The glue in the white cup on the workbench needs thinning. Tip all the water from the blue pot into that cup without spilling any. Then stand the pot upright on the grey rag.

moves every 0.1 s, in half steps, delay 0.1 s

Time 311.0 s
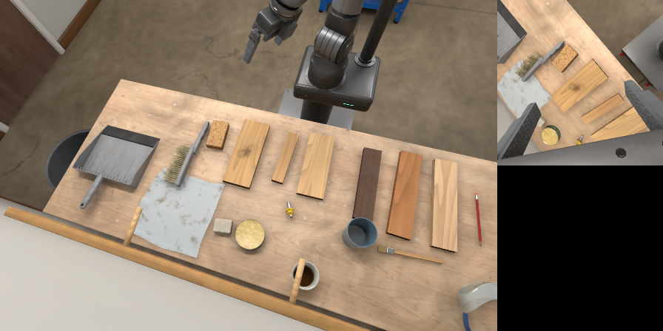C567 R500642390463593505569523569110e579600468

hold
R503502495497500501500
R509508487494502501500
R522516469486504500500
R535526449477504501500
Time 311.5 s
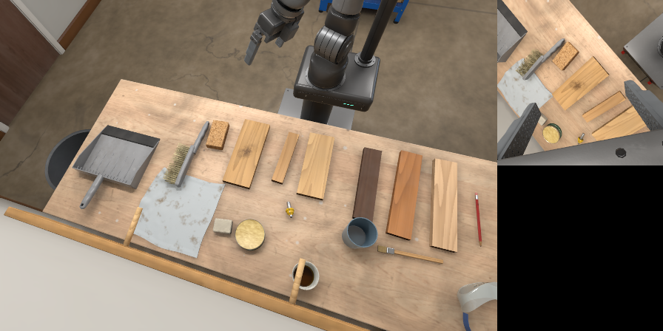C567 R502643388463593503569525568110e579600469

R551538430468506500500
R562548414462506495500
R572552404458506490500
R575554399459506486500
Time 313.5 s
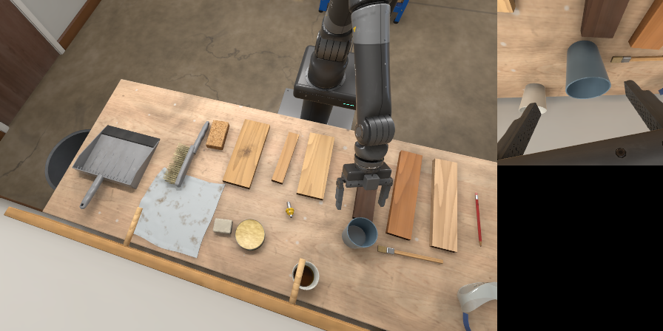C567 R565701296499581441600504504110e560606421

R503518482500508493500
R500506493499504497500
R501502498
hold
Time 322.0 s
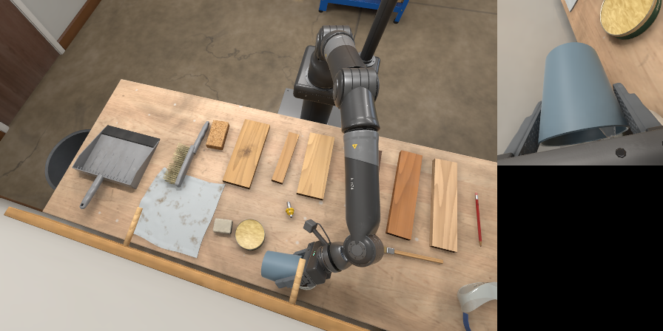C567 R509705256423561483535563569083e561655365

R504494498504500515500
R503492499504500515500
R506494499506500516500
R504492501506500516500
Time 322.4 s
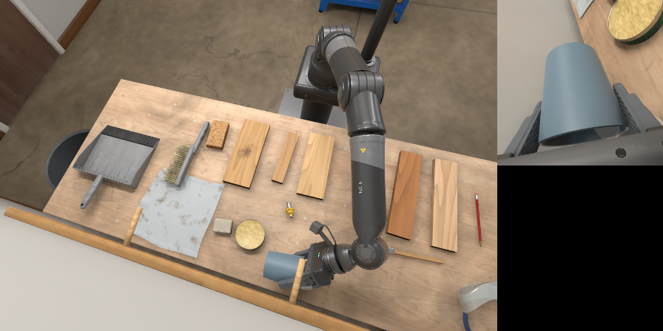C567 R509704255417553484528565571083e564657363

R506494499505500518500
R506492499504500519500
R507492497505500521500
R507488497506500523500
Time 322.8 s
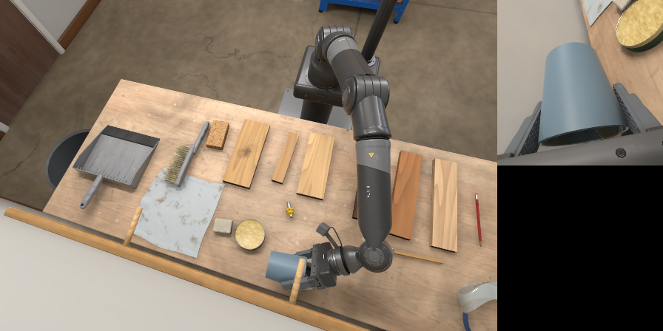C567 R511703255411543486520565573083e568660362

R508490498507500525500
R511492498507500525500
R507492497507500522500
R507494497506500519500
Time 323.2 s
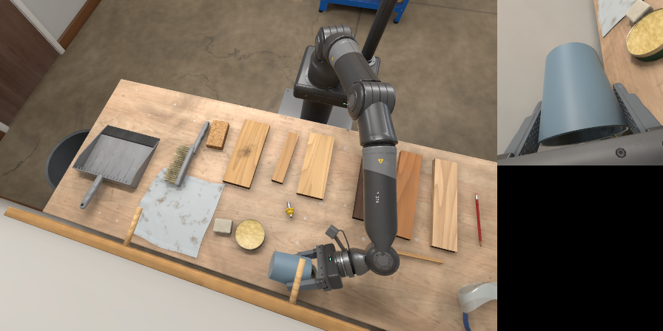C567 R512701255405529488509564577083e572664360

R506494499505500518500
R507494497504500515500
R506496499504500512500
R504496501503500509500
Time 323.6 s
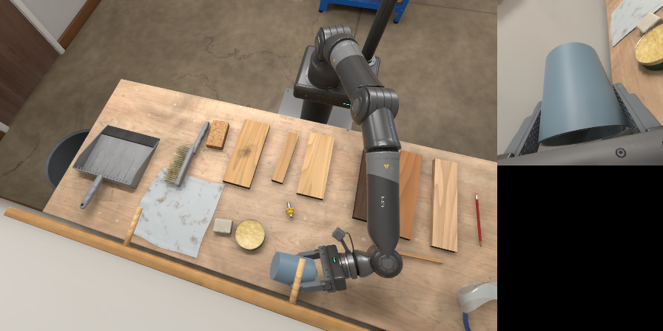C567 R514699254402517488501561579083e575668359

R503496499502500508500
hold
R501498498501500503500
hold
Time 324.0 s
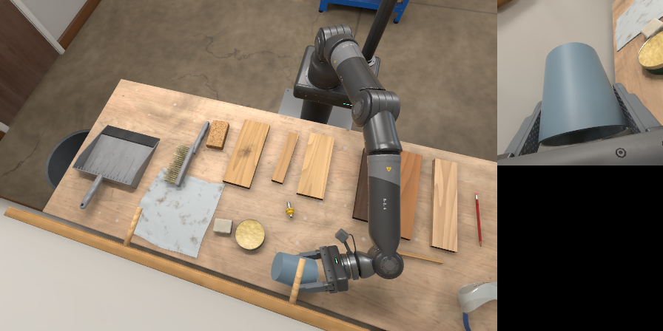C567 R514699254401512489498560580083e577670358

R500500500
hold
hold
hold
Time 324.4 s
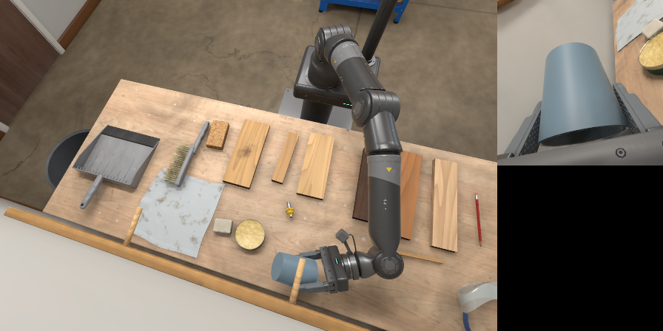C567 R514699254401511489498560580083e577670358

R499502502499500494500
R496504502495500487500
R488506504491500474500
R484510506488500460500
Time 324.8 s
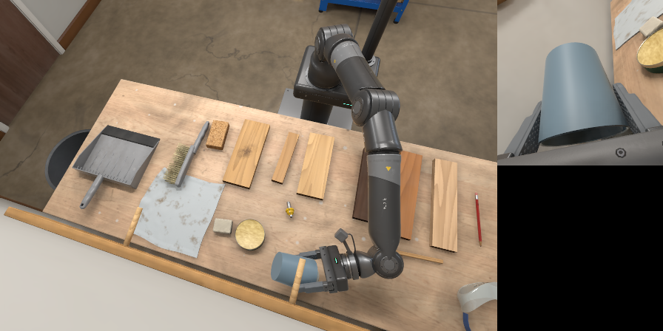C567 R514700254402515489500561579083e576669359

R481516506486500449500e446448518
R481522506483502440500
R483520507479502439500
R490516510473506440500
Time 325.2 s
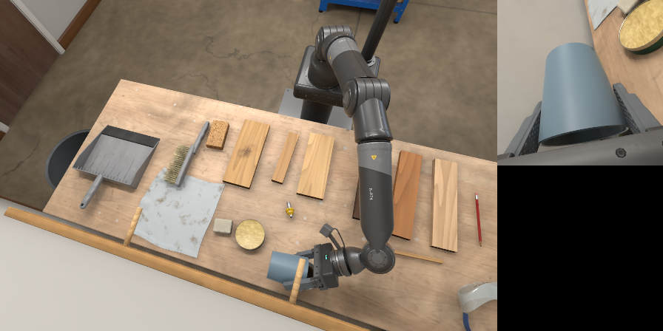C567 R510703255411544486521565573083e567660362

R495510518467512446500
R492506526464518451500
R486502534460524455500
R477502540461528458500
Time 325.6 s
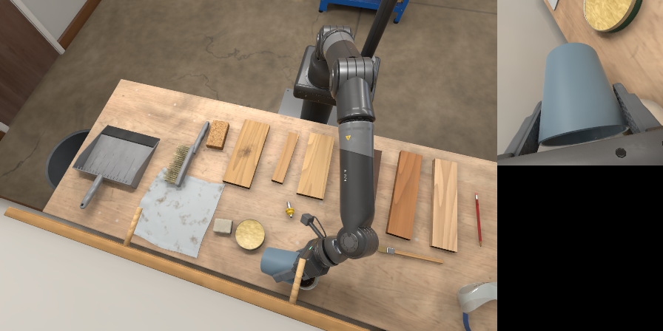C567 R508706259432570479551566555083e556647370

R465498544460532460500
R455498544460534463500
R440498544462536467500
R432498545466538469500
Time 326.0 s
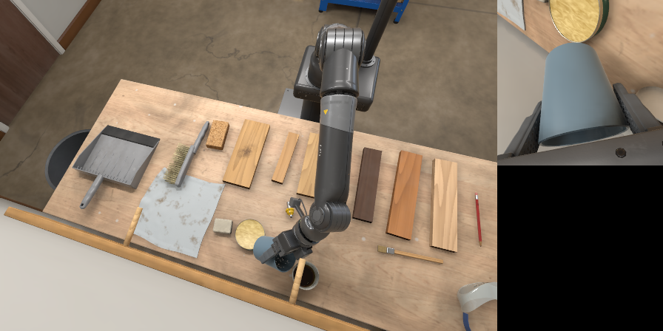C567 R502706267448580469577559522083e548635381

R420496545467538470500
R414496543469538471500
R407498543471536475500
R403498542473536476500
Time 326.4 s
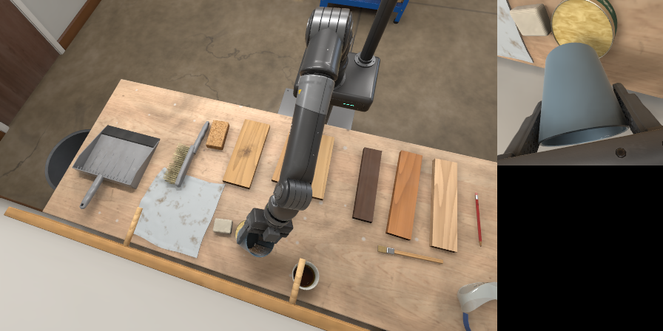C567 R486706276456582463589543487083e541629390

R398500539474536477500
R395500536477534477500
R393504535480534479500
R388506535479532481500
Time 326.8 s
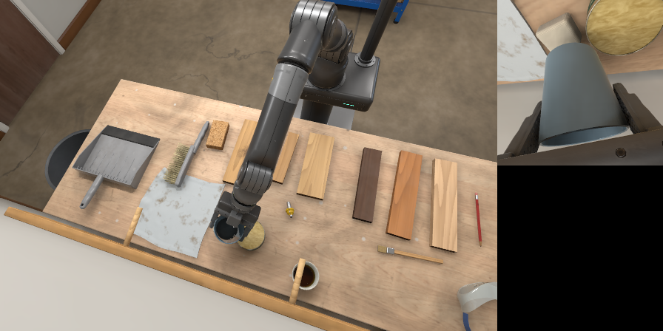C567 R466706284459581459588523459083e531628395

R390514533481532482500
R387518534483530483500
R389528530487522486500
R392536530491514492500
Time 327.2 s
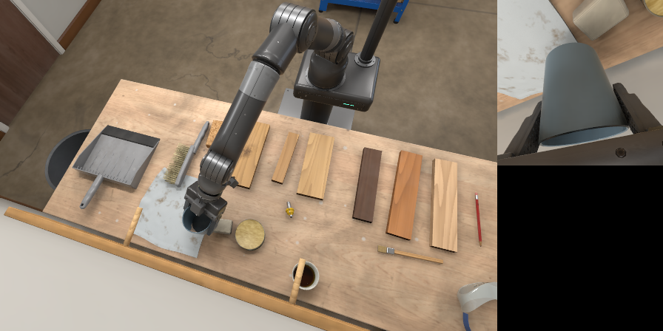C567 R444708291460581457578505438083e520633397

R415546524
R444546517
R473540508e473524501
R489530505
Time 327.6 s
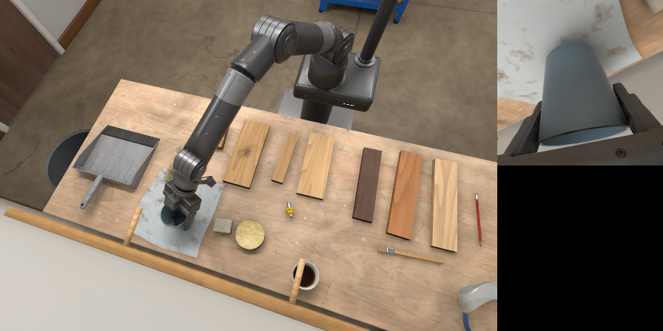C567 R426717296461581456575500433083e508641398

R499520502
R501510498
hold
R500504500
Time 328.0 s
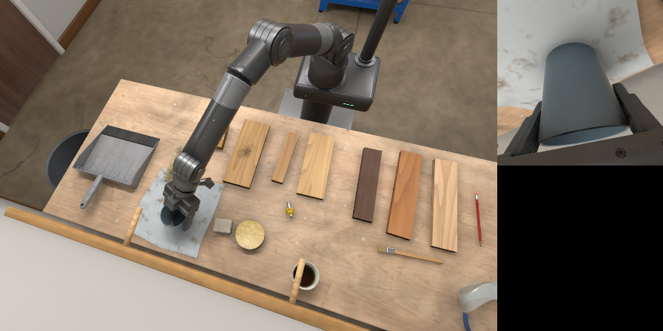C567 R425721297461581456575500433083e507643398

hold
hold
hold
R503504499500500500527
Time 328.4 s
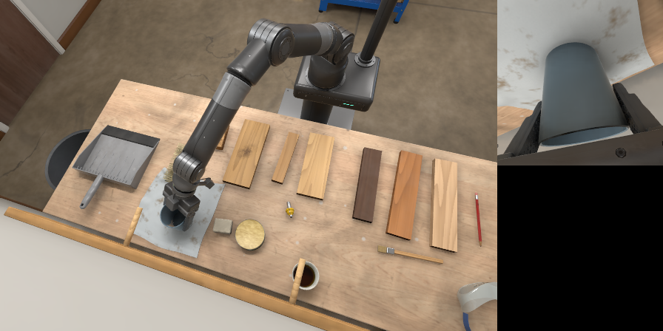C567 R425721297461581456575500433083e506643398

hold
hold
R500504500
hold
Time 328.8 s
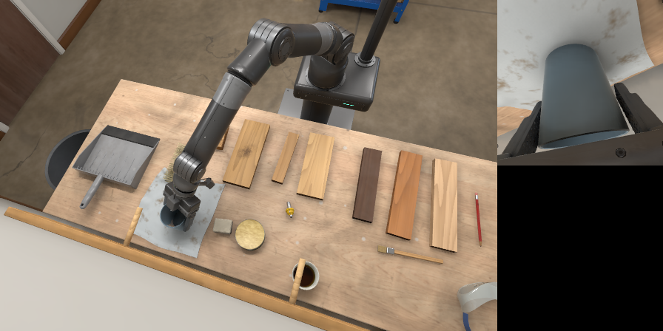C567 R425722297461581456574500433091e507643398

hold
hold
hold
R503494502
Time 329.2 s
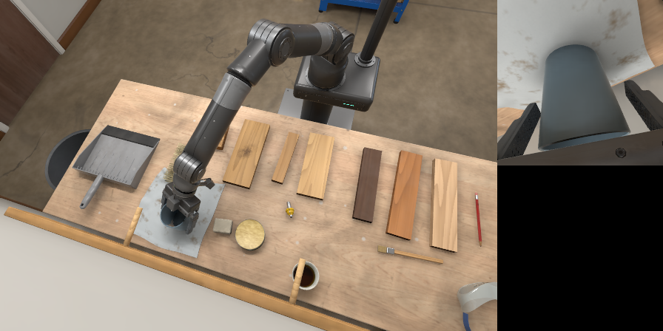C567 R425722297461581456575500433110e506643398

R505486506
R513470514
R520452524
R529430532
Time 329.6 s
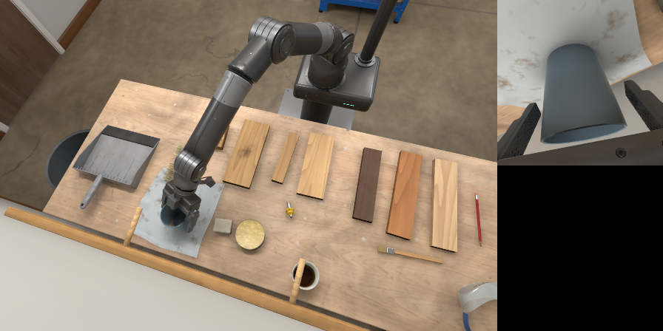C567 R426719298461581456575500433110e508641399

R533416537
R533408537
R531408536
R524420529
